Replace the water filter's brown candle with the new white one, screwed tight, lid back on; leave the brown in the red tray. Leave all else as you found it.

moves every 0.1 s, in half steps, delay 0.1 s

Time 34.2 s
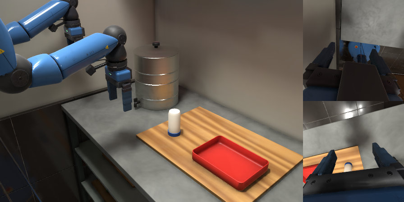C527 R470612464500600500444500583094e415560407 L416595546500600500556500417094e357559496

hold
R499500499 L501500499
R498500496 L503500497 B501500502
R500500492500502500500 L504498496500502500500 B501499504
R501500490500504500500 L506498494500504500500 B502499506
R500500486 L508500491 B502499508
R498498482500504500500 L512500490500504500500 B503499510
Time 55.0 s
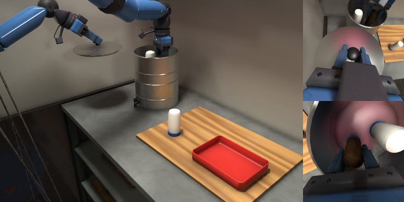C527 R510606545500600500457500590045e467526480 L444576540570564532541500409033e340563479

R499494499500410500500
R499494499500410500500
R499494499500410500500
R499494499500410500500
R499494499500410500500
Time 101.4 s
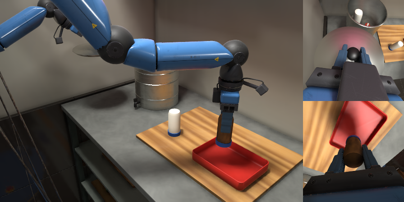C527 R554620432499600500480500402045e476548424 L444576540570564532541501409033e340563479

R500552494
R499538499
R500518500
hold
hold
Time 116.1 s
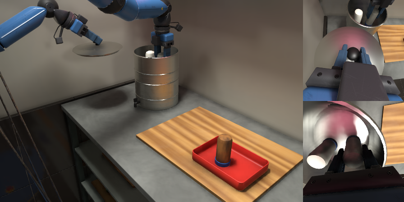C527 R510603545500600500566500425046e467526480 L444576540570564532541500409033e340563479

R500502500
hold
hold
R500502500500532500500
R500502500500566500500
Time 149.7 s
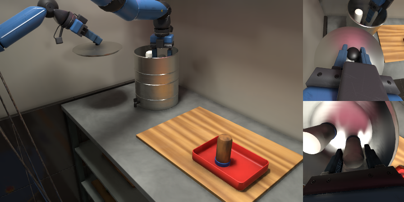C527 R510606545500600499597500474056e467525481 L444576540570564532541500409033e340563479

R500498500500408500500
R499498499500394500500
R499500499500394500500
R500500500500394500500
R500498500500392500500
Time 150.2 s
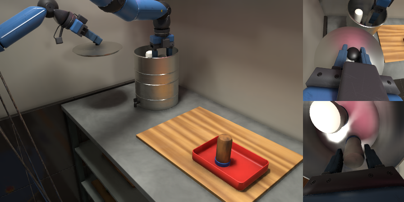C527 R510606545501600500588500547056e467525481 L444576540570564532541500409033e340563479

R499498499500392500500
R499500499499394501500
R500500500499394501500
R500498500500392500500
R499498499500392500500
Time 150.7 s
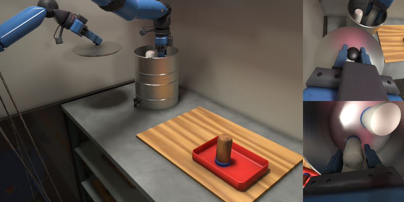C527 R510606545500600500506500600056e467524481 L444576540570564532541500409033e340563479

R499498499500394500500
R500498500500394500500
R500500500500392500500
R500500500500392500500
R499500499500394500500
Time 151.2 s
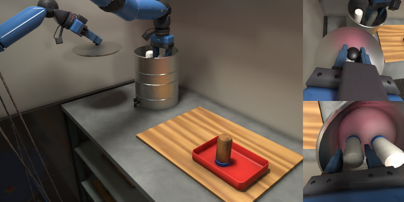C527 R510606545500600500418500557056e467525481 L444576540570564532541500409033e340563479

R499498499500394500500
R499498499500394500500
R500498500500394500500
R501500499500392500500
R501500499500392500500
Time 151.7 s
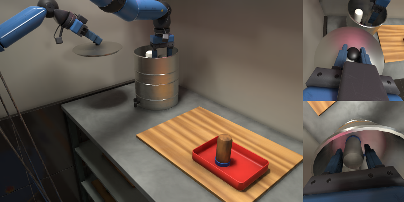C527 R510606545500600500409500460056e467525481 L444576540570564532541500409033e340563479

R499500499500400500500
R499498499500438500500
hold
R500498500
hold
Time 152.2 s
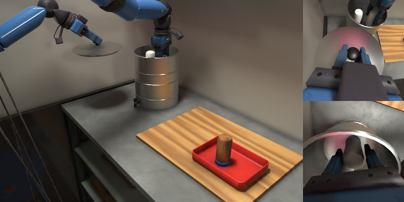C527 R510606545499600500455500411056e467525481 L444576540570564532541500409033e340563479

hold
R500500500500500500460
R500500500500500500460
R500498500500500500460
hold
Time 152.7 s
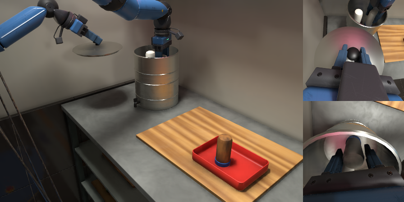C527 R510606545499600500455500411056e468524481 L444576540570564532541500409033e340563479

R499498499500500500460
R499498499500500500490
R499498499500500500490
R499498499500500500490
hold
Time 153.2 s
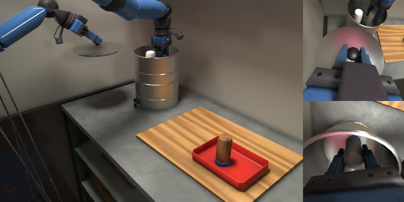C527 R510606545499600500455500411046e468524481 L444576540570564532541500409033e340563479

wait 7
R499498499500538500500
R497498500500578500500
R499498499500590500500
R499498499500590500500
R499498499500592500500
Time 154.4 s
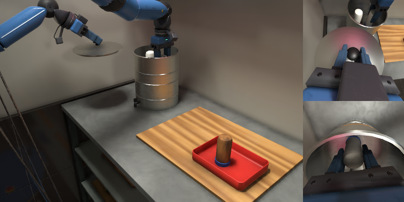C527 R510606545499600500420500440046e468525481 L444576540570564532541500409033e340563479

R497498500500592500500
R497498500500590500500
R497498500500584500500
R499498499500552500500
R499498499500518500500
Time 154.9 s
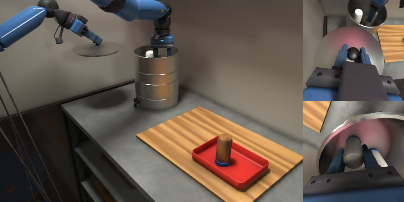C527 R510606545500600500402500521046e467525481 L444576540570564532541501409033e340563479

hold
hold
R497498500500514500500
R497498500500528500500
R497498500500534500500
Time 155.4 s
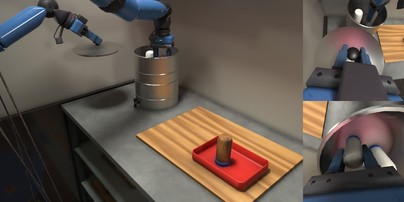C527 R510606545500600501406500533046e467525480 L444576540570564532541500409033e340563479

R499498499500532500500
R499498499500520500500
hold
hold
R497498500500514500500
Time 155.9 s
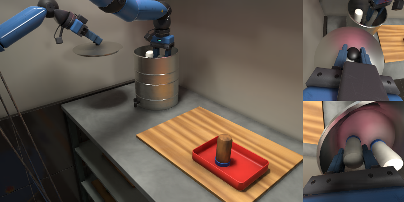C527 R510606545500600501415500553046e467525480 L444576540570564532541500409033e340563479

R497498500500528500500
R499498499500534500500
R499498499500532500500
R499498499500520500500
hold
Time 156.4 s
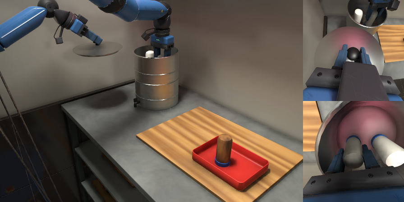C527 R510606545500600501430500571046e467526480 L444576540570564532541500409033e340563479

hold
R499498499500514500500
R499498499500528500500
R499498499500534500500
R499498499500532500500
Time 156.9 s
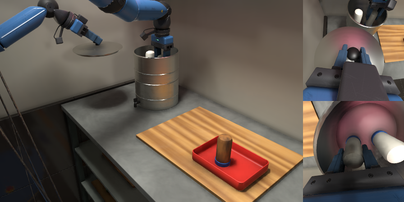C527 R510606545500600501440500580046e467526480 L444576540570564532541500409033e340563479

R499498499500520500500
hold
hold
R499498499500514500500
R499498499500530500500
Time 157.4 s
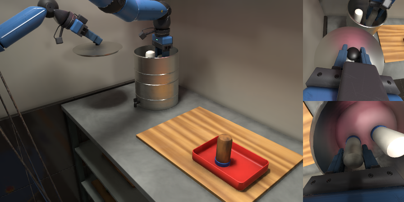C527 R510606545500600501453500588046e467526480 L444576540570564532541500409033e340563479

R499498499500534500500
R499498499500532500500
R499498499500520500500
R500498500500508500500
R500498500
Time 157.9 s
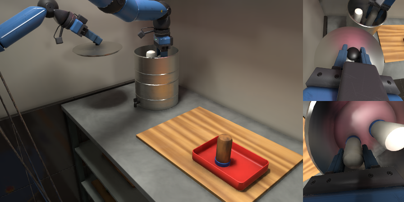C527 R510606545500600500476500597046e467526480 L444576540570564532541500409033e340563479

hold
hold
R500502500
R500504500
R500504500500506500500
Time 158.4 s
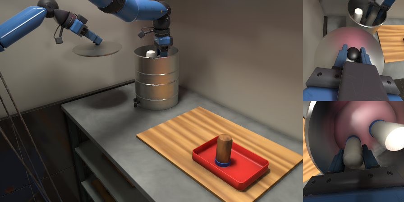C527 R510606545500600500476500597046e467526480 L444576540570564532541501409033e340563479

R500504500500508500500
R501504501500510500500
R501504501500510500500
R500504500500508500500
hold
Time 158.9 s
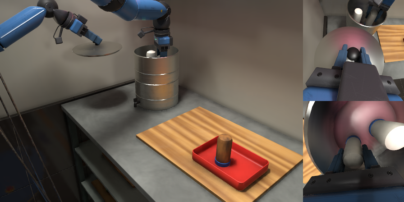C527 R510606545500600500480500598046e467525481 L443575540570564532541501409033e340563479

hold
R501506501500508500500
R501508501500512500500
R501508501500514500500
R501508501500514500500
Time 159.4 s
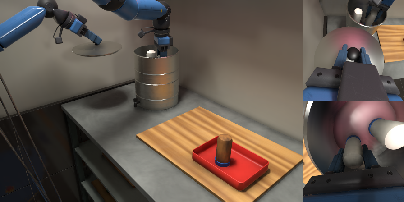C527 R510606545500600500483500599046e468524481 L443575540570564532541501409033e340563479

hold
R500508500500506500500
hold
hold
R500508500500510500500
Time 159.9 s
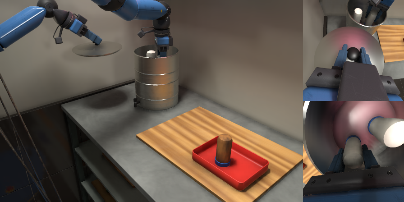C527 R510606545501600500488500599046e467524481 L443575540570564532541501409033e340563479

R500508500500516500500
R500506500500518500500
R500506500500520500500
R501506501501520501500
R503506500500518500500
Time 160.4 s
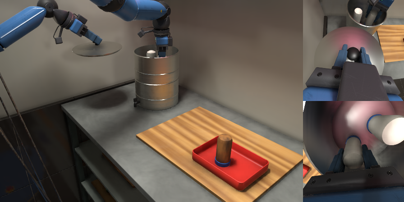C527 R510606545501600500498500600045e467525481 L443575540570564532541501409033e340563479

R503506500500514500500
hold
hold
R501502499500502500514
R499498499500500500512
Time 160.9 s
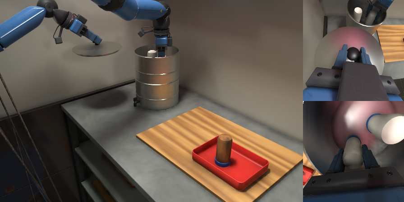C527 R509606545501600500504500600045e467524481 L443575540570564532541501409033e340563479

hold
hold
R499496499
R499496499
hold
